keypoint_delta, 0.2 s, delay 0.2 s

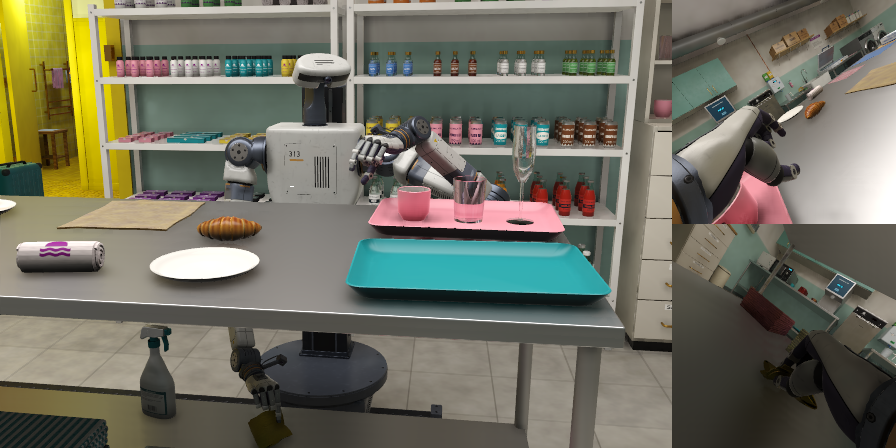R -165 944 1661, 28 79 -55, 34 -62 -71, 0, tips 14 35 125, 17 52 126, 6 45 63, -10 43 55, -22 42 51. L 55 284 1690, -47 78 -42, 46 62 64, 32, tips 15 -14 124, 15 -79 125, 7 -44 74, -10 -40 66, -21 -39 60. Base. Camera 1288, 0 24 97, 100 1 0

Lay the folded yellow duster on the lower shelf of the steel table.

R507517540498502503501496496t502514496i502487495m500500500r500500500l501499500 L500500500502503503498497497t500500500i500500500m500500500r500500500l500500500 B500500500
